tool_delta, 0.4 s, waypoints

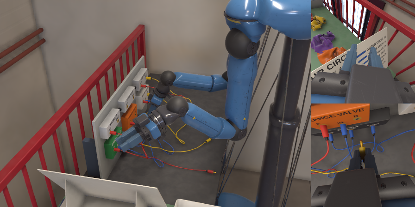R -53 980 1494, -39 91 11, 27 0 96, 12. L -131 723 918, -83 34 -44, -47 0 89, 28. Base. Camera 1157, -2 53 85, 100 3 0

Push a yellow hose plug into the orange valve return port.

R524499525500502500488 L500500500 B500500500
